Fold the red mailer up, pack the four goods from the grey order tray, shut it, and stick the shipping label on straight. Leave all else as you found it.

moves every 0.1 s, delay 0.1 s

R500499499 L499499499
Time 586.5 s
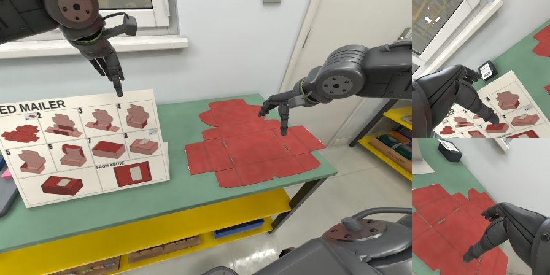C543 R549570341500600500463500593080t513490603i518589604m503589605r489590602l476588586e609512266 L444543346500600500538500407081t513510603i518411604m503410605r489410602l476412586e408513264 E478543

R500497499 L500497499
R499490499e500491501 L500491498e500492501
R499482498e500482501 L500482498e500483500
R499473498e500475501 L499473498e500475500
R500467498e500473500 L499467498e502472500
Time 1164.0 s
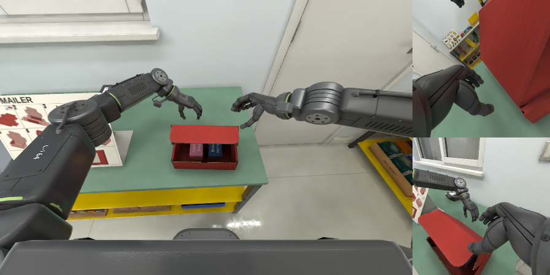C555 R524586330440580493471486595053t513506604i518572605m503572605r489572602l477574592e620542270 L484627367512599493401513509050t512492604i517429605m503429605r490429602l477427592e429570308 E500554

hold
hold
hold
L500499498
hold
hold
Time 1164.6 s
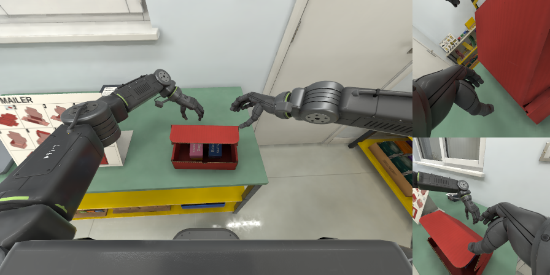C555 R524585330440580493471486595053t513506604i518572605m503572605r489572602l477574592e620542271 L485628367513599492402514513050t512492604i517429605m503429605r490429602l477427592e432571309 E500554

hold
hold
R498500499
L499499498
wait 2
R493500498 L500502497
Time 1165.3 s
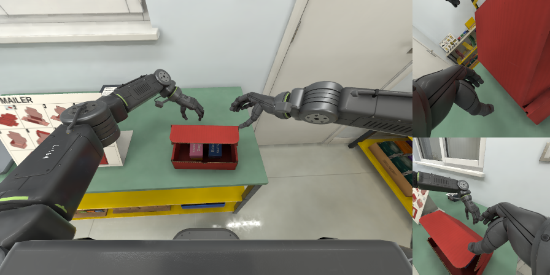C555 R524586330440580493471486595053t513506604i518572605m503572605r489572602l477574592e620542271 L485628367513599492402514513050t512492604i517429605m503429605r490429602l477427592e432571309 E500554

R486502498499499500500 L501504496
R477504498498499500500 L504507494
R471505499497500500500 L506509493
R468506499496500499500 L507510492
R466506499496500499500 L508511492
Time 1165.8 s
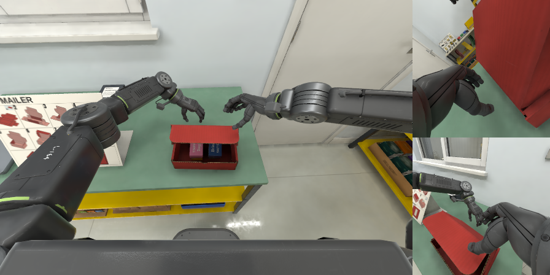C555 R517587329440580491470488595053t513506604i518572605m503572605r489572602l477574592e616542277 L486630366513599492402514513050t512492604i517429605m503429605r490429602l477427592e432572308 E500554

R466507498496500500500 L508511491
R466506498497500500500e476502528 L508510491
R471505498498500500500 L505507490e497502499
R477506498498500500500 L503504491
R487511498 L501501493
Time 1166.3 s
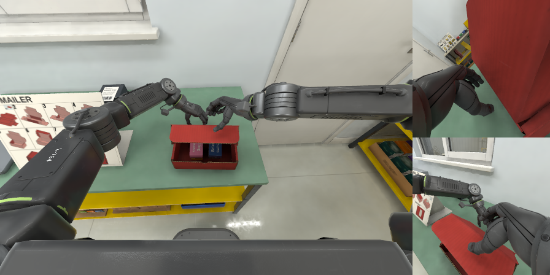C555 R504589329441580487470494595053t513506604i518572605m503572605r489572602l477574592e607542289 L489634363513599492402514513050t512492604i517429605m503429605r490429602l477427592e431574307 E500554

R494517498
R499518498
R500515499
R500512499
R500511500
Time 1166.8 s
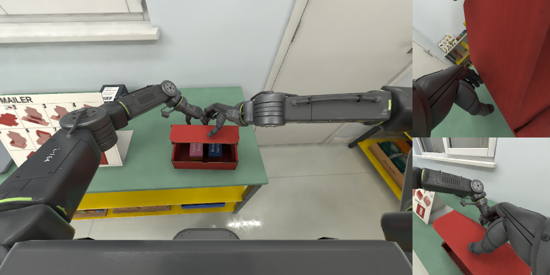C555 R500596329441579486470495595053t513506604i518572605m503572605r489572602l477574592e604547292 L490635361513599493402514513050t512492604i517429605m503429605r490429602l477427592e430574307 E500554

R500512500t499500501
R500512501
R500512502
R500511503t498501500
R500510504t498502500
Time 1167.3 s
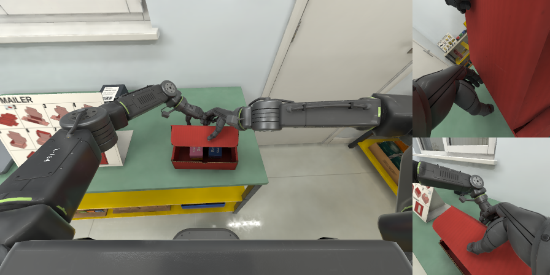C555 R500601330441579486470495595054t514505605i518572605m503572605r489572602l477574592e604551292 L490635361513599492402514513050t512492604i517429605m503429605r490429602l477427592e430574307 E500554

R500509504
R500508505t497503500
R500507505t497504500
R500506505t496504500
R500505505t498506500i500497500m500499500r500496500l500496500
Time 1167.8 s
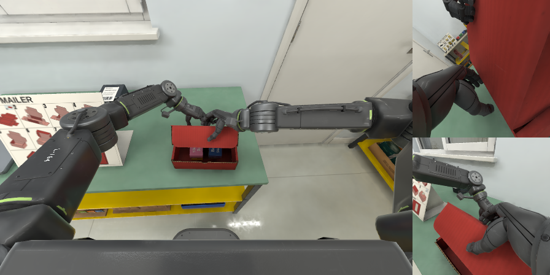C555 R501604332441579485470495595055t514504605i518572605m503572605r489572602l477574592e603553293 L490635362513599493402514513050t512492604i517429605m503429605r490429602l477427592e430574307 E500554

Rt498508500i500495500m500498500r500494500l500494500
Ri500496500 Li501500500
Rt498508500r500499500
Rr500499500
hold
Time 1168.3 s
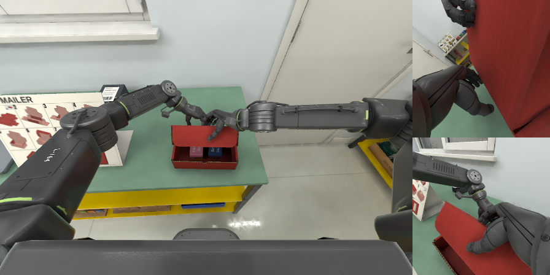C555 R501606333441579486470495595052t515504605i518568605m503571605r489570603l477568592e603554294 L490635362513599492402514513050t512492604i517430605m503429605r490429602l477427592e430574307 E500554

Rt498507500 Li501500501
R499502500t498504500i500501500r500499500
R499504501502500500500t498503500m500501500
R500507500504500500500t498502500i500502500 Li501500500
R500510498506500500500
R500512495508500499500
R499513492510500499500t497508500i500498500m500499500
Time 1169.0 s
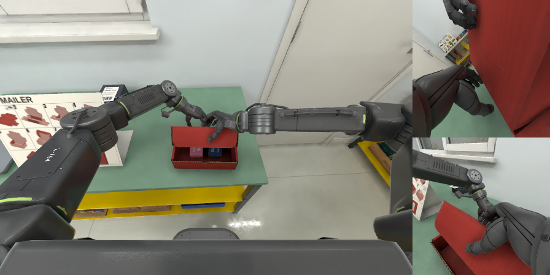C555 R501607333441580488470491595055t516502605i518570605m503571605r490569602l477568592e603556293 L490635362513599492402514513050t512492604i518429606m503429605r490429602l477427592e430574307 E500554

R499513490513500500500t497510500r500499500
R500514489514500500500
R500514489514500500500m500499500e504528489
R500514491514500500500
R499513492513500500500t497504500
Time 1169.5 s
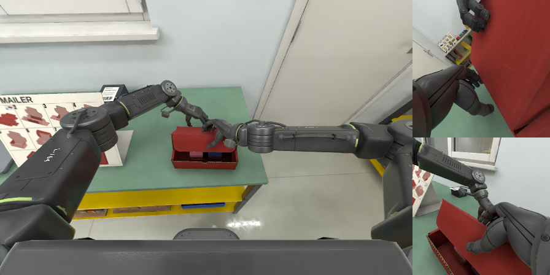C555 R501613330442581502469476592052t516505605i518568605m503571605r490570602l477568592e605567289 L490635362513599492402514513050t512492604i518429606m503429605r490429602l477427592e430574308 E500554

R499511493511500500500t497503500i500501500m500501500r500499500 Li500500499
R499509495508500500500t496502500
Rt496501500
Ri500502500r499500500
hold
